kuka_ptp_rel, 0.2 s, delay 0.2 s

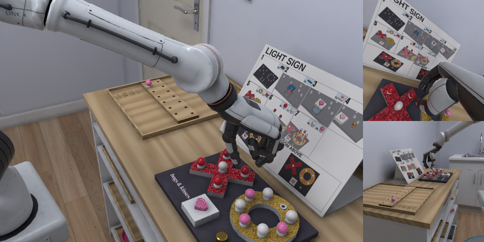R joints 35 8 107 0 33 -21, 581 -317 105, 1 -1 -100, 88 -47 1, 30, tips 21 41 176, 34 92 178, 9 92 178, -14 57 94, -30 55 84. Torso joints 386. Base. Camera 51 -742 639, 51 67 -54, 79 -61 0

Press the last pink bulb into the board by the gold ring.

PTP_REL {A1 -4.91, A2 -2.35, A3 2.82, A4 -3.84, A5 -0.77, A6 6.43}
